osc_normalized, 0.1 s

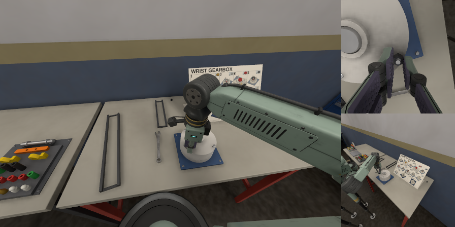R 468 -120 96, 0 0 -100, -94 33 0, 13. Base. Head -8 42. Camera 239 -12 489, 73 -10 -67, -14 -99 0

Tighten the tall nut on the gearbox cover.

[0.003, 0.001, 0.000, -0.007, 0.000, -0.082, 0.99, 0.000, 0.000, 0.000, 0.000, 0.000]
